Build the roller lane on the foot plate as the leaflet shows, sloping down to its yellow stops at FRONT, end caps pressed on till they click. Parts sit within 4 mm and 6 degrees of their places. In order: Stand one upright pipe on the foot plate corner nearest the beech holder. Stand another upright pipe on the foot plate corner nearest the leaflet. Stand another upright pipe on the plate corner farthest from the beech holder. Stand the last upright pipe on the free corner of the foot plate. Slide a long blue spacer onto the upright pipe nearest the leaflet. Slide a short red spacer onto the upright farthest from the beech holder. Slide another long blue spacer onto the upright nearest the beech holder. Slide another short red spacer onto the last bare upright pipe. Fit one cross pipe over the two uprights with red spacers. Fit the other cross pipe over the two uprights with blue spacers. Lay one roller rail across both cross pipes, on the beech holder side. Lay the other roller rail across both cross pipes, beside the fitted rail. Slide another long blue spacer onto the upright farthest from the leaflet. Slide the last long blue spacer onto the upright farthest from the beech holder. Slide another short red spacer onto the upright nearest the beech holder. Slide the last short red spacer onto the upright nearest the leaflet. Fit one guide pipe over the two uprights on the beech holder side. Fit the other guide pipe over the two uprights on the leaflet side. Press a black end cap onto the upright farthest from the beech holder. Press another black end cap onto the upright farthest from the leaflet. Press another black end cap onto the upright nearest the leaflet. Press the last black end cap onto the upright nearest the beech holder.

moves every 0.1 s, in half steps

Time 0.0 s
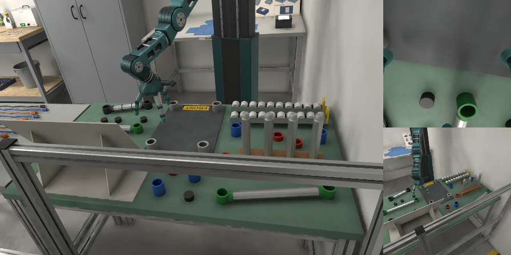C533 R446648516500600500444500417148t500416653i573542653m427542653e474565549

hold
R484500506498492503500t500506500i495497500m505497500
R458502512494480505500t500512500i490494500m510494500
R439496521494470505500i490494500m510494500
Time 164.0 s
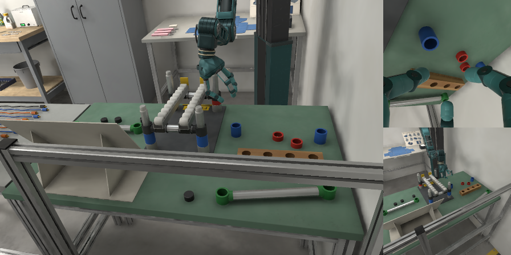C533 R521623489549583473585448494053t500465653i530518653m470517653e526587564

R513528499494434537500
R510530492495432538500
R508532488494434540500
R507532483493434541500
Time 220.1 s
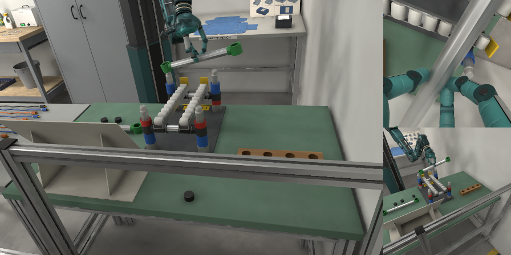C533 R497594518531595494541492591015t500465652i506503653m495503651e476587580

R498486447505562450500
R503482446505564450500
R507482444507564451500
R508480442508562450500
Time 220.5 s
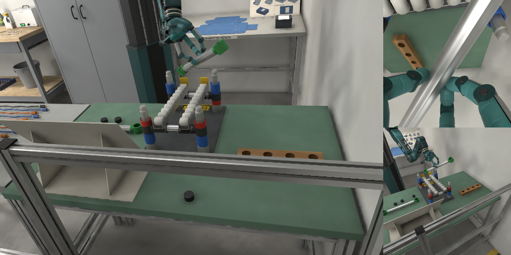C533 R499590505557579478570467563015t500465652i506503653m495503651e471585576

R508476442511562449500
R508474442511562449500
R505474443513562450500
R503474443513562450500
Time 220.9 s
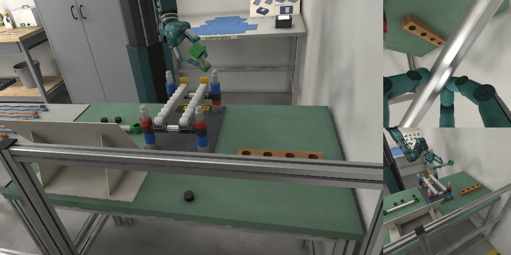C533 R501585492568558456572435525015t500465652i506503653m495503651e468583573

R498476443514564451500
R494478445517564451500
R490482447520564453500
R487488452522564454500
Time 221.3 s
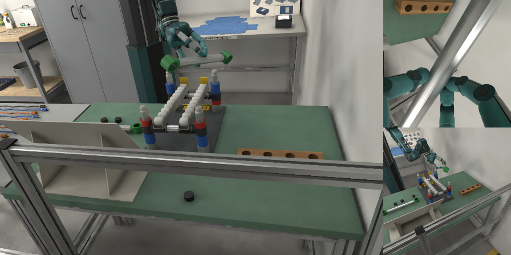C533 R499580480559543432547413486015t500465652i506503653m495503651e468580570

R484494457521564456500
R480500462524564455500
R477506470527564458500
R475510476528564459500
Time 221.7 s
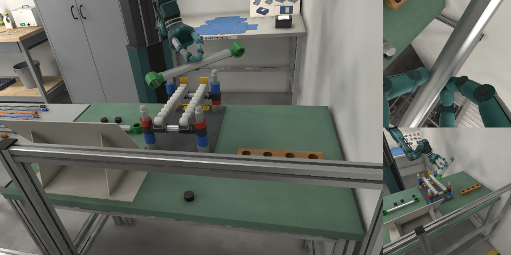C533 R494581472536542417505410456015t500465652i506503653m495503651e468578567

R477516484532564461500
R477522491533562462500
R478526500534562465500
R480532508536564466500
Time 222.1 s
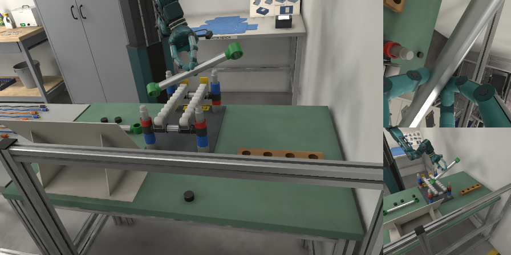C533 R489587470510557418459428445015t500465652i506503653m495503651e469575564

R487532515537564467500
R491532520537564467500
R496530527537564467500
R500530532537564467500
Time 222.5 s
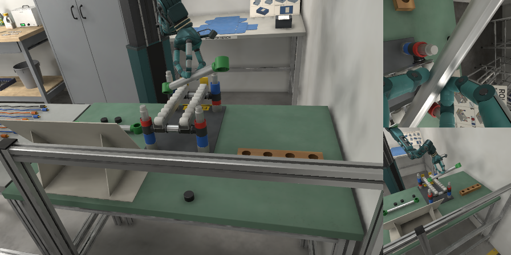C533 R487594474493575434425453454015t500465652i506503653m495503651e470573563

R509528536539562469500
R516528540540562467500
R524526546540562467500
R529526549542562468500
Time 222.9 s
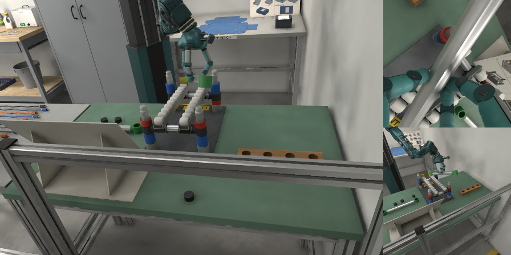C533 R491601485489594468401486491015t500465652i506503653m495503651e471571561

R536524549542556471500
R536526549540550474500
R528528544533536481500
R517530536524522490500
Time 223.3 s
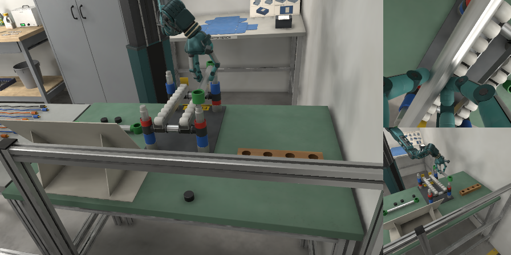C533 R498607495499600496402500521015t500465652i506503653m495503651e471572562

R508518520513510495500
hold
hold
hold
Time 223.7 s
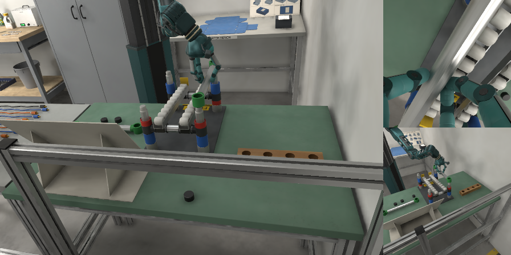C533 R498609497500600500403500523015t500465652i506503653m495503651e471573563

hold
R497510501
R494522501
R496528502
R499526502
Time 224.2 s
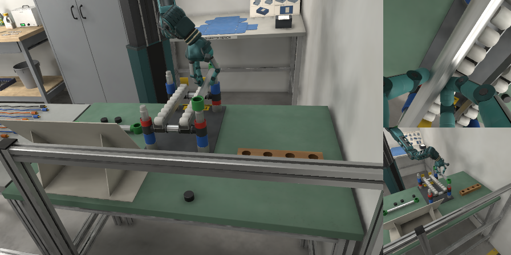C533 R498612497500600500403500523015t500465652i506503653m495503651e471574564

R500530500
R500536500
R500542500
R500542500
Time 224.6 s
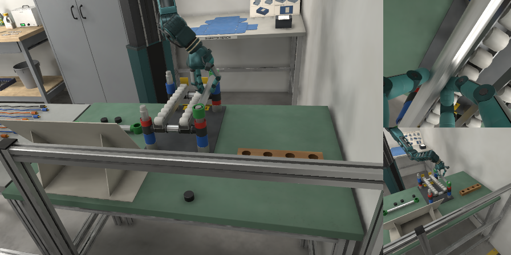C533 R498621497500600500403500523015t500465652i506503653m495503651e471575565

R499526502
hold
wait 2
R500500500t500517495i481489486m515491489
Rt500508497i500500495m498501497
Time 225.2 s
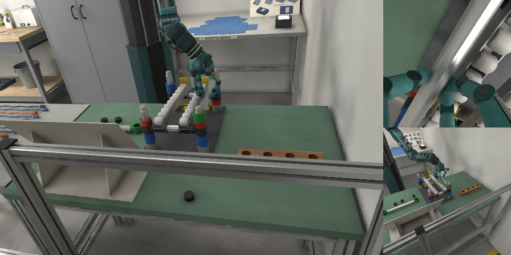C533 R498624497500600500403500523015t500465652i506503653m495503651e470576566

Rt500497499i522513499m477513501
Rt500494500i529517500m473515502
Rt500493500i532518500m470517502
Ri518510501m483510501
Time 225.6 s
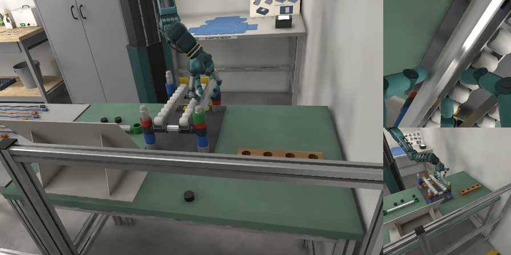C533 R498624497500600500403500523055t500460652i530517652m471517653e470576566

Rt500498500i506504500m493504500
hold
R502486501t500501500
R502460501
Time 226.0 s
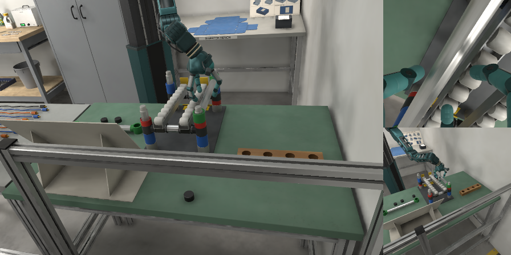C533 R498623497500600500403500523067t500458652i536521652m464521653e470576566

R494444501500504500500
R481446504500508500500
R454466507502518501500
R420490513502534501500i499500500
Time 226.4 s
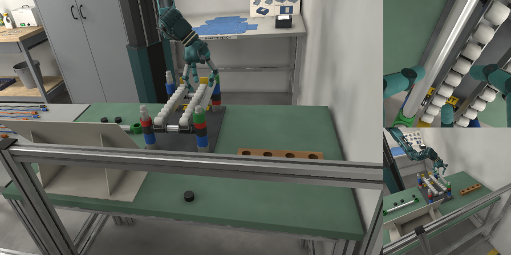C533 R493613498500600500405500530066t500459652i536521652m464521653e469576565

R393510518500544500500
R379522521500550500500
R373526522500552500500
R373524522502552501500
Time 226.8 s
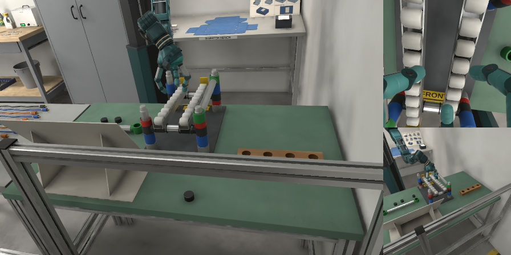C533 R469616502500600500421501561066t500459652i536521652m464521653e458584574

R376522521502552501500
R375524523502554501500
R375526523499552502500
R375530526499552502500
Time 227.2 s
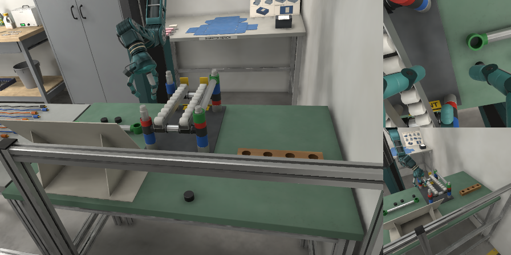C533 R442622506501600500450500587066t500459652i536521652m464521653e449588581

R377536527502552501500
R380542526502550501500
R382548526499548502500
R384554527499548502500
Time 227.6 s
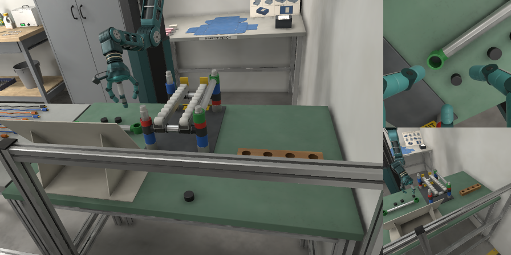C533 R416630511501600500485500599066t500459652i536521652m464521653e441589586

R390556529501546503500
R399554527501542503500
R416548522499536502500
R439538518499526502500
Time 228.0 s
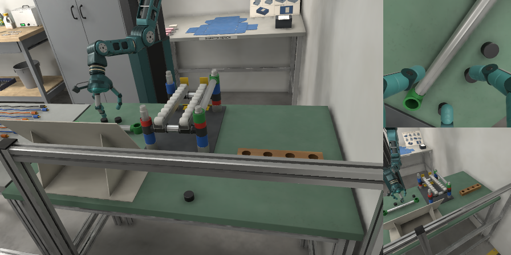C533 R396640517501600501513499599066t500459652i536521652m464521653e434589588

R463524511501514503500
R485510504501506503500
hold
hold
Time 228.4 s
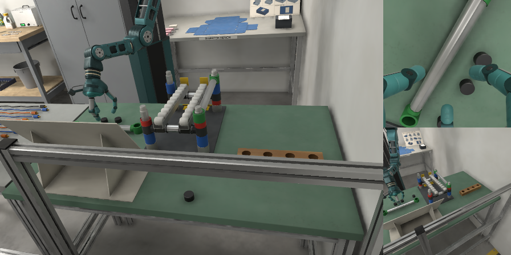C533 R389645519500600500523500597066t500459652i536521652m464521653e433588589

hold
hold
R501518498
R501538498
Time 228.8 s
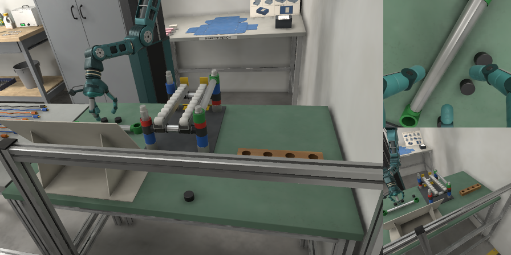C533 R390646518500600500523500597066t500459652i536521652m464521653e433588589

R500552500
R500554500
R502550501
R500538500
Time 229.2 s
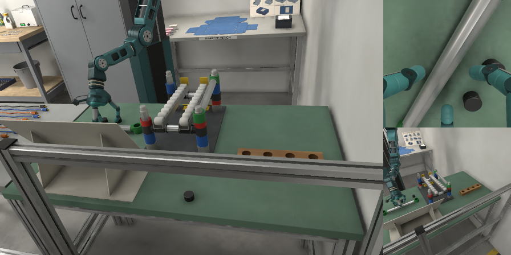C533 R390657518500600501523499597066t500459652i536521652m464521653e432587588

R500520500
hold
hold
Rt500502500i498499500m503498500
Rt500504500i496498500m505497500
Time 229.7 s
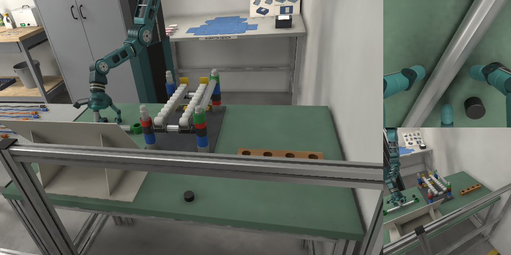C533 R390660518500600500523500597065t500459652i535520652m464520653e432587587

Rt500504500
Rt500504500i496498500m505497500
Rt500504500i496498500m505497500
Rt500504500i496498500
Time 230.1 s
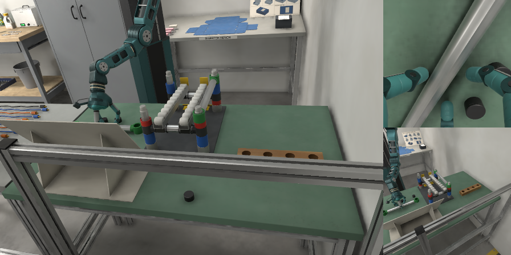C533 R390660518500600500523500597054t500464652i531518652m470517653e432587587

Rt500504500i496498500m505497500
Rt500504500i496498500m505497500
Rt500504500i496498500
Rt500499500i496498500m505497500
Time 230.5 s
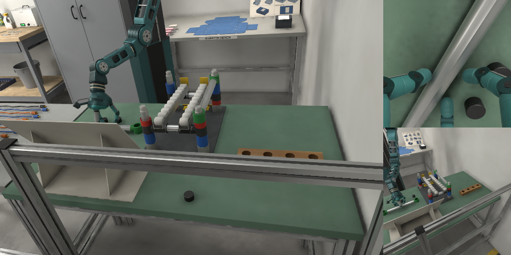C533 R390660518500600500523500597043t500468652i527515652m476514653e432587587

Ri496498500m505497500
Ri496498500m505497500
Ri496498500m505497500
Ri496498500m505497500
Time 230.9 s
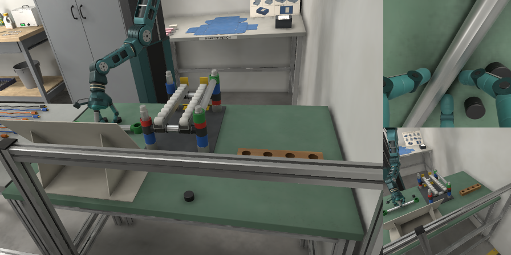C533 R390660518500600500523500597037t500466652i522513652m481511653e432587587

Ri496498500m505497500
R500500500i496498500m505497499
Ri496498500m506497499
Ri496498500m505497499
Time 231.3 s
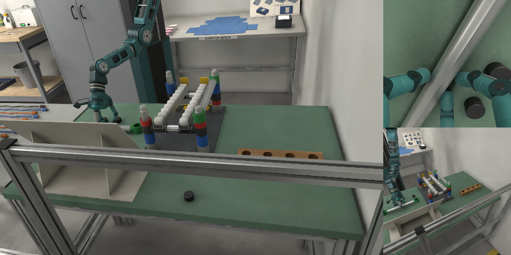C533 R390660518500600500523500597031t500466652i518510652m485508653e432587587

Ri496498500m505497500
Ri496498500m505497500
Ri496498500m505497499
Ri496497500m506496499
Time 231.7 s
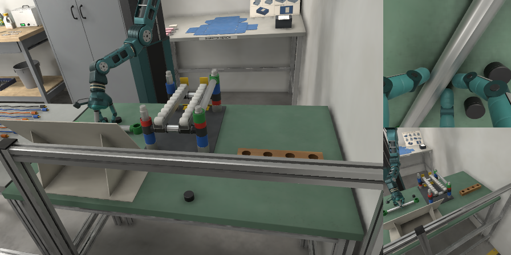C533 R390660518500600500523500597026t500465652i514508653m488507654e432587587

Ri496497500m507496499
Ri495497500
Rt500501500i495497500
Rt500501500i495497500m505497498
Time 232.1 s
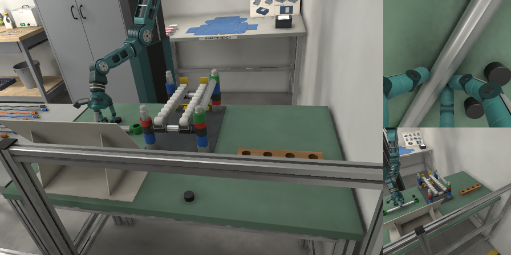C533 R390660518500600500523500597021t500464653i510506653m492505654e432587587

Ri495497499
Rt500508498i492495495m511494494
Rt500515496i485491489m518489488
Rt500521493i479488484m524486482
Rt500520493
Rt500520493m524486482
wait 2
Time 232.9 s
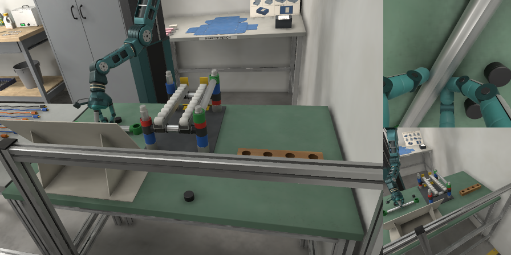C533 R390660518500600500523500597015t500465653i506503652m494503653e432587587

R500476500498498499500
R504448498498494499500
R520424489500476500500
R542414485500456500500
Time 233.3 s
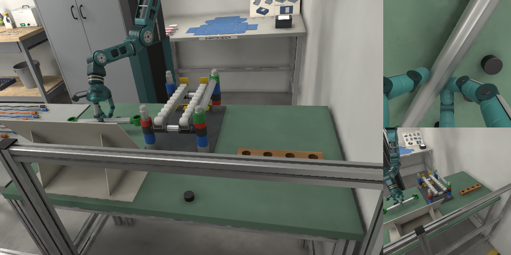C533 R391651518500600500516500599015t500465653i506503652m495503653e433588589

R558412479500440500500
R568416476500430500500
R570414473500424500500
R569410475501424498500
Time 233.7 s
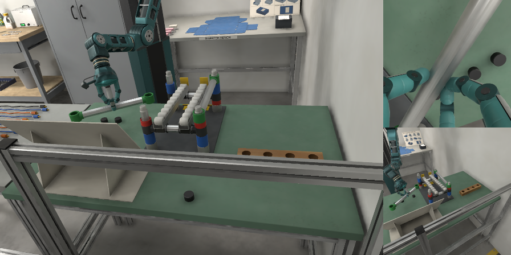C533 R407630513500600500462500592015t500465653i506503652m495503653e434587585

R568406472501426498500
R571406471501426498500
R567412473501430498500
R559422478501438498500
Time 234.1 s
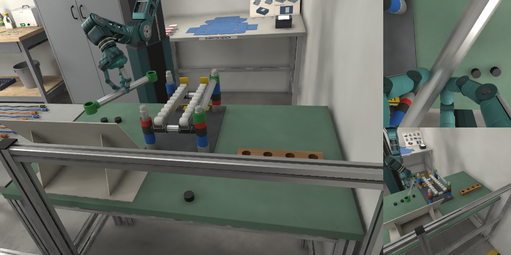C533 R419614508500600500425500566015t500465653i506503652m495503653e434579575

R545440485501452498500
R530456492499466497500
R514476497499482497500
R504490501
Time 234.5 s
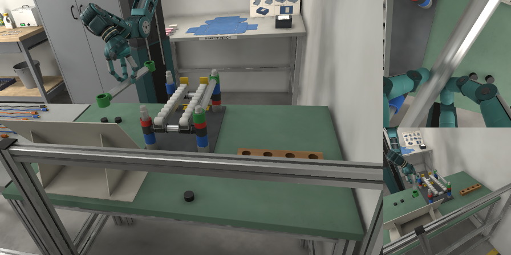C533 R426605505500600500410500544015t500465653i506503652m495503653e435573569

hold
R502500501500500500500
B500500501
B497500511
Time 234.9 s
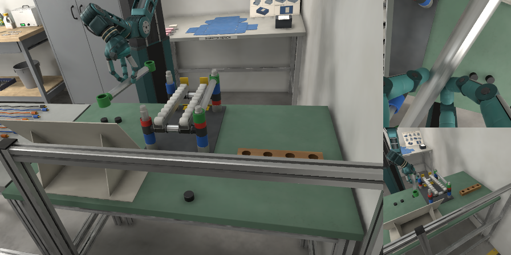C533 R426605506500600500410500543015t500465653i506503652m495503653e435574569

B493500528
B489500546
R501496503 B487499556
R502496504 B487499557
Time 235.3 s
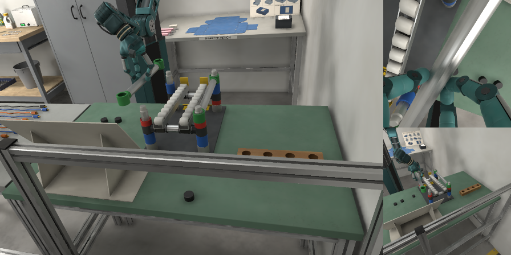C533 R439605507501600500406500533015t500465653i506503652m495503653e440573570

B489499547
B493500529
R499500497
R497500498
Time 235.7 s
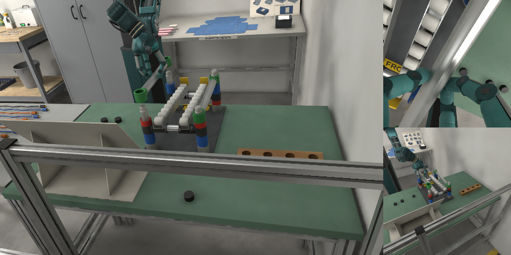C533 R450604509500600500403500523015t500465653i506503652m495503653e445574572

hold
hold
hold
R499514504
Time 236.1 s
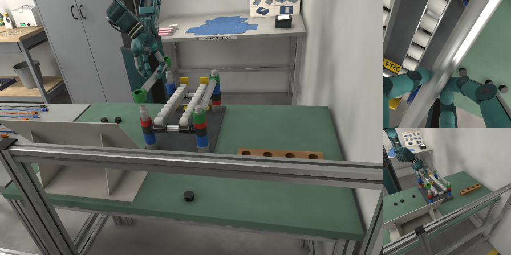C533 R449605509500600500403500524015t500465653i506503652m495503653e445574572

R501532503500502500500
R501536503
R502528501
R502526501
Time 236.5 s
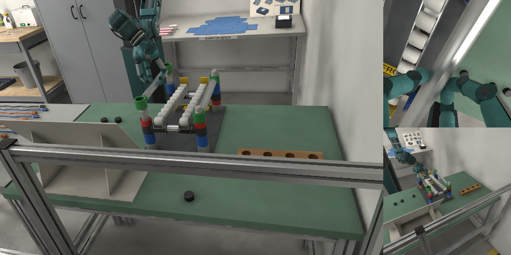C533 R449612509500600500403500525015t500465653i506503652m495503653e445576574

R502526501
R499530502
R500536500
R500542500
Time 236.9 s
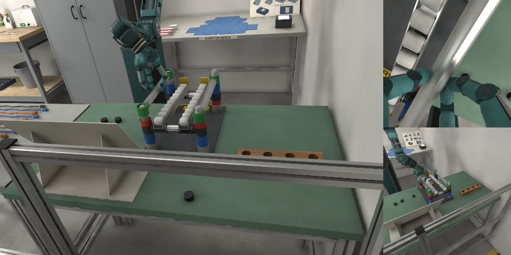C533 R449619509500600500403500525015t500465653i506503652m495503653e445578576

R500540500
R499524502
hold
R500498500
hold
